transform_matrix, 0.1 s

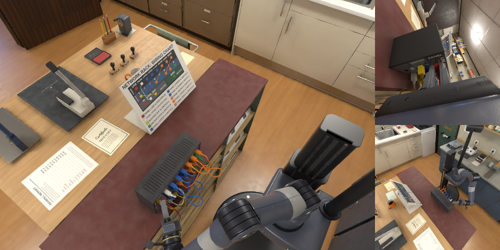R 356 -419 990, -63 -78 0, 0 0 100, 13. Base. Camera 574 -154 2005, -47 -33 -82, -58 82 0
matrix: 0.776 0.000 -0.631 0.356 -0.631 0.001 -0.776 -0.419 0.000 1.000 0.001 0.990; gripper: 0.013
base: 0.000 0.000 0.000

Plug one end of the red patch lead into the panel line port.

matrix: 0.777 0.000 -0.630 0.356 -0.630 -0.001 -0.777 -0.422 -0.001 1.000 -0.001 0.990; gripper: 0.000
